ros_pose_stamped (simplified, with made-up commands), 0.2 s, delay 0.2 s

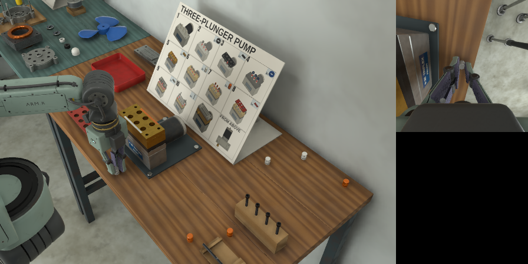R 479 222 30, 0 0 -100, -97 -22 0, 11. Base. Camera 258 -492 826, 41 60 -69, 82 -57 -1
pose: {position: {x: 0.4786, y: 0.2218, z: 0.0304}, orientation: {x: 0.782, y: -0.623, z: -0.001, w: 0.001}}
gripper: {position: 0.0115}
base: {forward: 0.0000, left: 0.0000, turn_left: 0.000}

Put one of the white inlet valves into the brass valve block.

pose: {position: {x: 0.4810, y: 0.2213, z: 0.0738}, orientation: {x: 0.790, y: -0.613, z: -0.001, w: 0.002}}
gripper: {position: 0.0075}
base: {forward: -0.0001, left: 0.0001, turn_left: 0.000}
